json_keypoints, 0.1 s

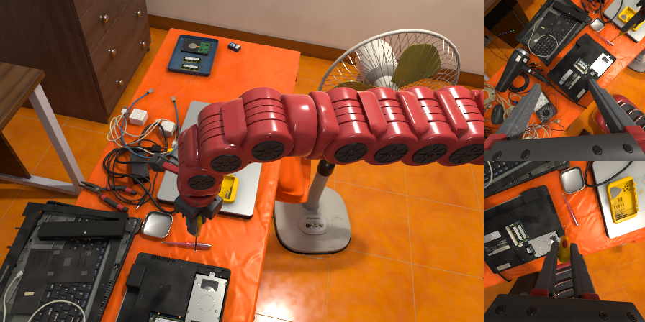R 703 -139 227, 6 -6 -100, -41 -91 3, 18. L 711 160 399, 33 -29 -90, -65 -76 1, 80. Camera 595 193 902, 6 -60 -80, -98 -20 7
{"right": {"points": [696.2, -132.3, 346.4, 711.1, -121.9, 226.3, 695.8, -156.5, 227.4]}, "left": {"points": [671.5, 195.6, 506.4, 678.4, 122.5, 399.2, 743.6, 198.2, 398.3]}}

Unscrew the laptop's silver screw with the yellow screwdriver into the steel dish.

{"right": {"points": [724.8, -152.0, 332.6, 756.8, -159.1, 216.7, 748.8, -178.7, 217.6]}, "left": {"points": [671.3, 195.4, 506.3, 678.3, 122.4, 399.0, 743.6, 198.2, 398.3]}}
